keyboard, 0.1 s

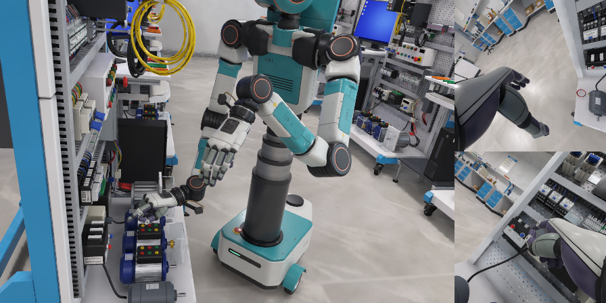R -198 717 952, -54 75 -38, -60 -67 -44, 0, tips 33 78 94, 29 110 116, 5 29 74, -8 26 69, -19 28 64. L 21 415 795, 1 100 0, 56 -1 83, 93, tips 15 10 122, 21 -103 119, 4 -105 123, -13 -106 119, -28 -102 98. Camera 1014, 5 41 91, 99 -11 0

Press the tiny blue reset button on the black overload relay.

R> f7 L> d1 f6
